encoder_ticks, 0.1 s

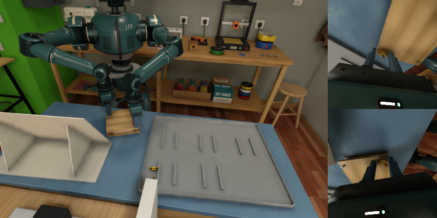R joints 98 28 -111 103 -88 71 160, 433 -91 55, 2 0 -100, -100 -7 -2, 37. L joints 91 7 -106 62 -82 77 -32, 551 28 56, 0 1 -100, -100 -9 0, 35. Torso joints 373. Base. Camera 1225 -16 620, -78 21 -59, 24 97 3
3158,2366,783,3225,1042,2859,3867,37,3086,2132,844,2751,1120,2924,1686,35,373,0,0,2048

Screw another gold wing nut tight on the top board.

3157,2370,781,3226,1042,2854,3591,52,3091,2130,836,2748,1129,2922,1962,52,374,0,0,2048
